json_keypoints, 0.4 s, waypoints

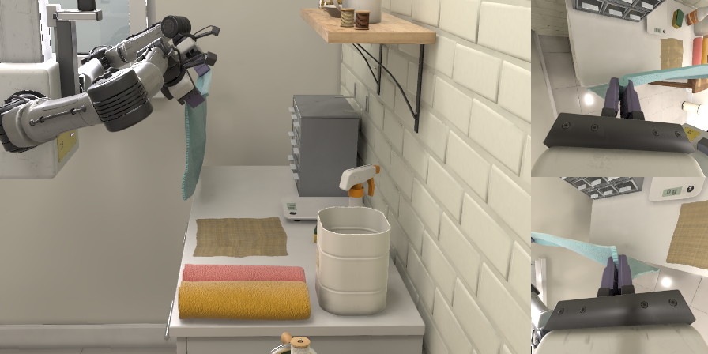R 429 -53 1133, 47 57 -67, 33 -82 -47, 3. L 428 411 1134, 52 -44 -74, -25 -90 36, 8. Base. Camera 538 -1895 1481, 4 96 -29, 100 -3 1
{"right": {"points": [372.2, -121.8, 1213.6, 425.1, -44.0, 1138.3, 432.7, -63.0, 1127.5]}, "left": {"points": [366.5, 463.5, 1221.8, 425.0, 398.3, 1138.6, 431.9, 423.5, 1128.4]}, "base": [0.0, 0.0, 0.000]}

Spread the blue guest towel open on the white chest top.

{"right": {"points": [333.9, -121.5, 1175.6, 386.2, -43.1, 1100.4, 394.4, -63.8, 1088.7]}, "left": {"points": [327.9, 463.7, 1183.3, 386.3, 398.9, 1099.7, 392.9, 423.2, 1089.9]}, "base": [0.0, -0.8, 0.000]}
